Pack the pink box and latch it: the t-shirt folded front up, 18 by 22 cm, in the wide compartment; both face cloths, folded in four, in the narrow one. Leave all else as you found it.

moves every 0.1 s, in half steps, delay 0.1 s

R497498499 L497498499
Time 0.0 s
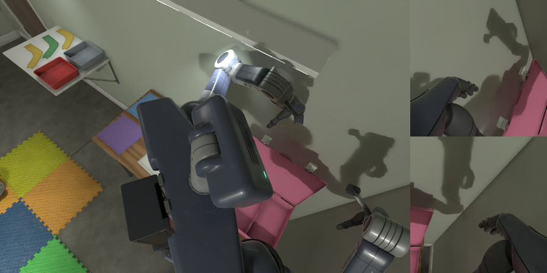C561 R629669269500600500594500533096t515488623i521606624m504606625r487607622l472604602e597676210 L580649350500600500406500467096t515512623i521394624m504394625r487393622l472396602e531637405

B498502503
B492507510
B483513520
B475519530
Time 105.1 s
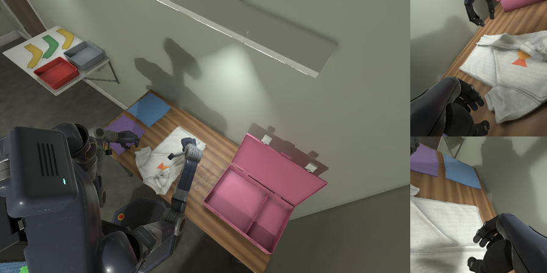C561 R488762373499600505477495597026t515526625i521567626m504567625r488568621l473570610e478739277 L410769381503600501408503461026t515474624i521433625m504433625r487432621l472430609e385745302

R509498488500504500500 L509498497500502500500 B500500507
R510498488 L511500496500504500500 B500501508
R512500485500504500500 L513500495 B500501510
R512500485500504500500 L514498497502504499500 B500500511
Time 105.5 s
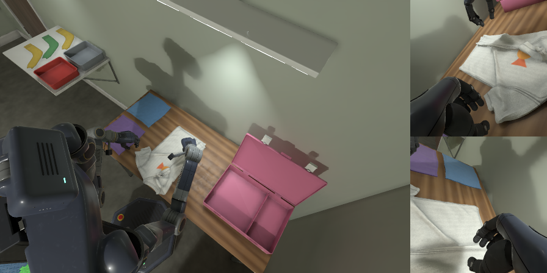C561 R488762373498600505477495597026t515526625i521567626m504567625r488568621l473570610e478740277 L410769381503600501408503461026t515474624i521433625m504433625r487432621l472430609e384745302

R515498484500506500500 L516498496502506499500 B500500512
R518498481500506500500 L519498495500506500500 B500501513
R518500481500506500500 L520500497500506500500 B501501514
R518500481499506498500 L520500497500506500500 B501500516
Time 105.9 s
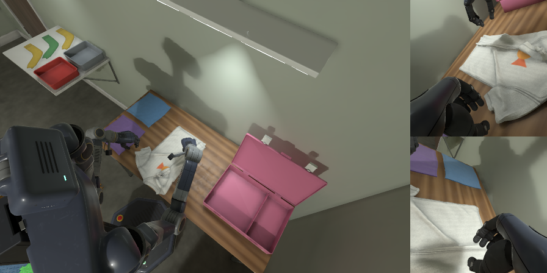C561 R487762373498600505477495597026t515526625i521567626m504567625r488568621l473570610e478741277 L410769381503600501408503461026t515474624i521433625m504433625r487432621l472430609e382745302

R522498477499506498500 L524500496500506500500 B500500517
R523498475500506500500 L526498495500506500500 B500501517
R522498473500508500500 L525498493500508500500 B500501518
R523500475500508500500 L526498495499508498500 B500501519
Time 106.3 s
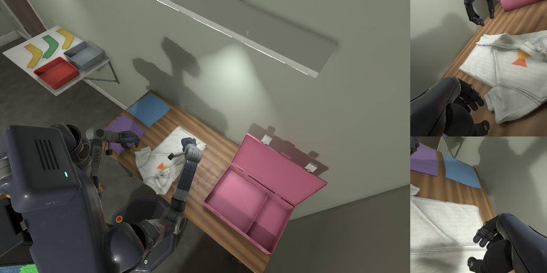C561 R488762373499600505477495597026t515526625i521567626m504567625r488568621l473570610e477743278 L410769381503600501408503461026t515474624i521433625m504433625r487432621l472430609e380745302

R525500474500508500500 L528498496501508497500 B500501520
R526500473500508500500 L528500496502508499500 B500501521
R528498471500508500500 L530500494500508500500 B500500522
R530498470500508500500 L530498494500508500500 B501500522
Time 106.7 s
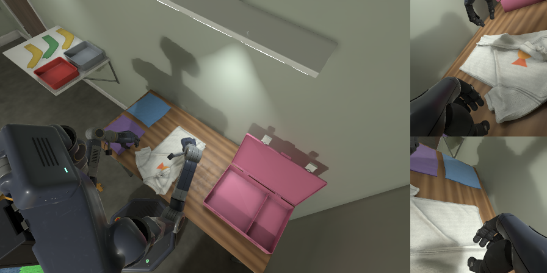C561 R487762373499600505477495597026t515526625i521567626m504567625r488568621l473570610e476744279 L410769382503600502408504461026t515474624i521433625m504433625r487432621l472430609e376746303

R530498470500510500500 L532498495500510500500 B501501522
R530500470500510500500 L534500494500510500500 B500501523
R527500469500510500500 L532500495500510500500 B500501524
R528498466500510500500 L531498493500510500500 B500501524
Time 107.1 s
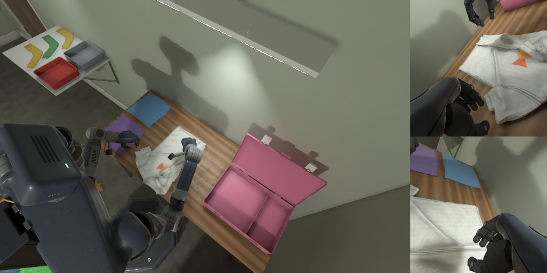C561 R488762373498600505478495597026t515526625i521567626m504567625r488568621l473570610e475746280 L410769381503600501408503461026t515474624i521433625m504433625r487432621l472430609e373747303

R531498468500508500500 L534498494500510500500 B500501524
R533498469499508498500 L536498493502510499500 B500501524
R531500468499510498500 L534500494501508497500 B501501524
R531500468500510500500 L534500494499508498500 B501501524
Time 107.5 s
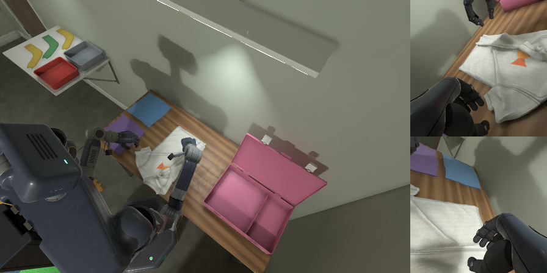C561 R488762373499600505477495597026t515526625i521567626m504567625r488568621l473570610e474747282 L410769381503600502408503461026t515474624i521433625m504433625r487432621l472430609e370747304

R531498468500510500500 L534498494500510500500 B500501525
R531500468500510500500 L534498494500510500500 B500501525
R531498468500510500500 L534498494500510500500 B500500524
R531500468498510501500 L534498494500510500500 B500500524
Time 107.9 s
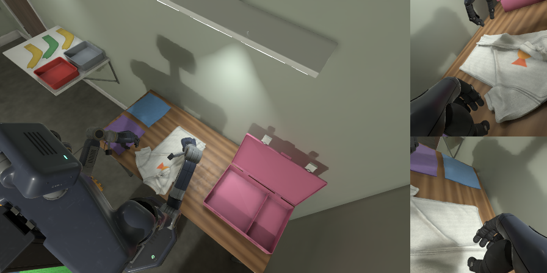C561 R487762373499600506477494597026t515526625i521567626m504567625r488568621l473570610e472749283 L410769381503600501408503461026t515474624i521433625m504433625r487432621l472430609e366748305

R531500468500508500500 L534500494500510500500 B500501524
R529500468500508500500 L534500494502510499500 B500501523
R528498471500510500500 L532500495502508499500 B500501523
R528498471500510500500 L531498493499508498500 B501501523
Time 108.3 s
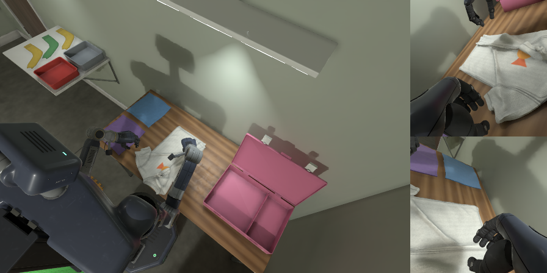C561 R488762373498600505477494597026t515526625i521567626m504567625r488568621l473570610e470750285 L410769381503600502408503461026t515474624i521433625m504433625r487432621l472430609e364749306

R528498471499508498500 L530498495499508498500 B501501522
R526500473499508498500 L530500495500508500500 B500501521
R526500473500508500500 L528500496500508500500 B500501520
R524498472500508500500 L526498495500508500500 B500501520
